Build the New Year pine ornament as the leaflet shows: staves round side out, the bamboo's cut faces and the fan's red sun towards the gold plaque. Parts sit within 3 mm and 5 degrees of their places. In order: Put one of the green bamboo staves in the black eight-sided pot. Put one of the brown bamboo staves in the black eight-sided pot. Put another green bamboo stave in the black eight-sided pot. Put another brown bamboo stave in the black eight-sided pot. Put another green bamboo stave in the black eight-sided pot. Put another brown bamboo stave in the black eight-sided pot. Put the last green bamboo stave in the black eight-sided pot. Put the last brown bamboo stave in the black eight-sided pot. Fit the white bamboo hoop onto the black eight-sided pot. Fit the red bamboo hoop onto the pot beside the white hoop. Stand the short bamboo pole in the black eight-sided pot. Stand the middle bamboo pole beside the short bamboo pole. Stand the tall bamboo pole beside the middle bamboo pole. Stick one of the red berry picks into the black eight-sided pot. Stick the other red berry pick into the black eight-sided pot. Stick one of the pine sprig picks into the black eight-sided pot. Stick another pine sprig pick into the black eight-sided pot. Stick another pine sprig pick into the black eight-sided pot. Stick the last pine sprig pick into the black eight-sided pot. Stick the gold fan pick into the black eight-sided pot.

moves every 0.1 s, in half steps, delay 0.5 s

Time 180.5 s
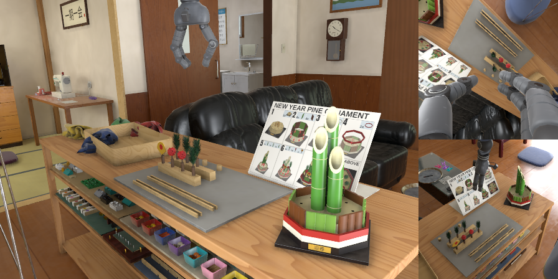C514 R483506540503599515402500521042t500467677i515532678m485532678e520389437

R500632498e507588509
R498632496e505592508
R498632496
R500630496
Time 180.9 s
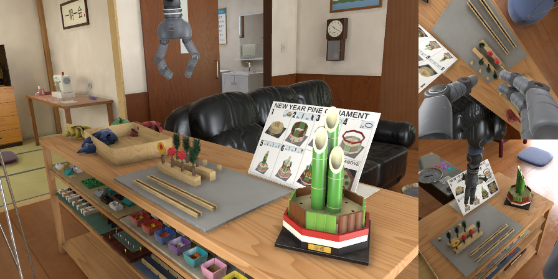C514 R470522552501599516400500507042t500467677i515532678m485532678e518401452

R500614496e498578502
R499598494e496562502
R500570496
R500546496
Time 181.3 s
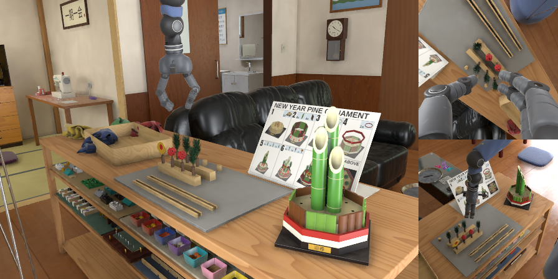C514 R470546552501599516400500506042t500467677i515531678m485532678e518414455

R500520498
hold
hold
hold
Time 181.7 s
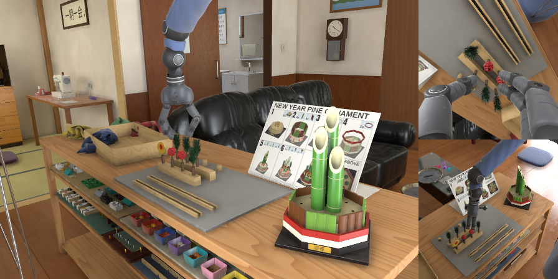C514 R470573552501599517400500506042t500467677i515531678m485532678e516432459

hold
hold
R498500498
hold
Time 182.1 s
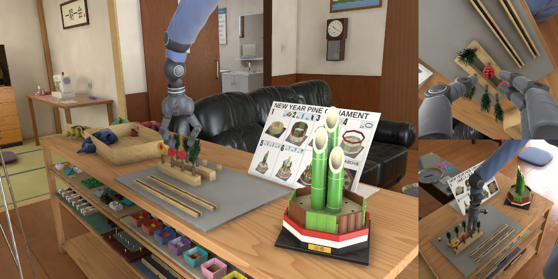C514 R470577552501598517400500507042t500467677i515531678m485532678e516435459

hold
R498498500
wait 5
R498514502
R498530504500500498500
